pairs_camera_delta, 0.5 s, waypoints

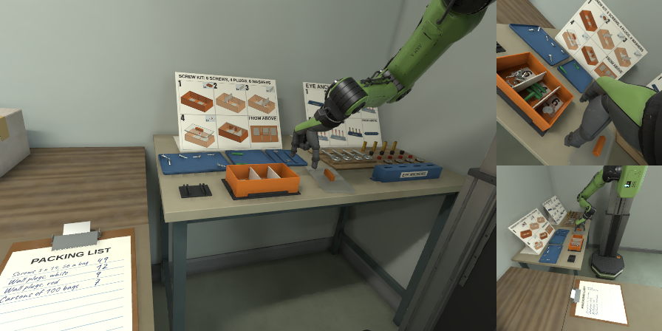R 159 -22 797, -4 91 42, -51 -38 77, 53, tips 15 0 124, 15 93 127, 6 44 74, -10 40 66. Base. Camera 1156, 11 -92 -37

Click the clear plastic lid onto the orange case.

position x=+53 y=+16 z=+66 rotation rx=+1.3 ry=+9.9 rz=+4.8 grip=-1 thumb thumb_x=+0 thumb_y=+0 thumb_z=+0 index index_x=+0 index_y=+4 index_z=-2 middle middle_x=+0 middle_y=+0 middle_z=+1 ring ring_x=+0 ring_y=-1 ring_z=+0 | base forward=+0 left=+0 turn_left=+0.0
